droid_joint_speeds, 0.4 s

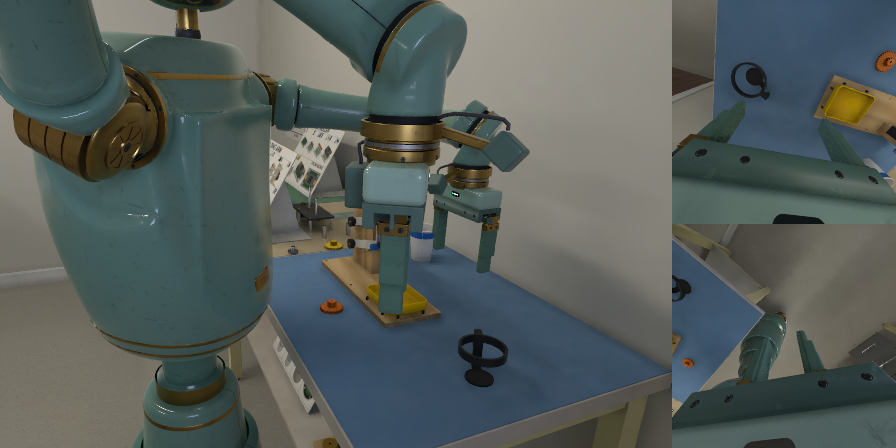R joints -23 137 23 119 143 -73 62, 388 -292 299, 0 0 -100, 0 -100 0, 36. L joints 87 25 -85 94 122 -114 -35, 470 95 198, -1 1 -100, -63 78 1, 102. Torso joints 413. Base. Camera 417 -694 486, -19 93 -30, 98 21 2

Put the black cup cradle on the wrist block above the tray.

[0.00, 0.00, 0.00, 0.00, 0.00, 0.00, 0.00, 0.68, 0.03, -0.47, -0.22, -0.70, -0.13, 0.34, 1.18, 0.05, 0.000, 0.000, 0.000, 0.000]
